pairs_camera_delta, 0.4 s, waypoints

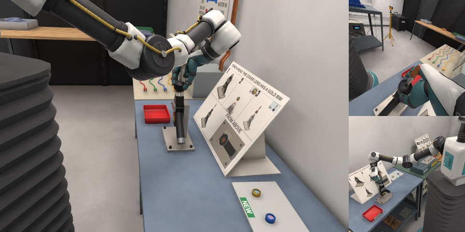R 22 -113 898, -35 92 18, -63 -38 68, 35, tips 14 22 124, 24 71 125, 6 72 125, -10 42 56, -22 42 51. Base. Camera 507, 6 -90 -43

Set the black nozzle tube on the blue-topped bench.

position x=+2 y=-20 z=-10 rotation rx=-0.1 ry=+0.0 rz=+0.1 grip=-14 thumb thumb_x=+1 thumb_y=+17 thumb_z=-4 index index_x=-1 index_y=-8 index_z=-2 middle middle_x=+0 middle_y=-8 middle_z=-2 ring ring_x=+0 ring_y=+0 ring_z=+0 little little_x=+0 little_y=+0 little_z=+0 | base forward=+0 left=+0 turn_left=+0.0
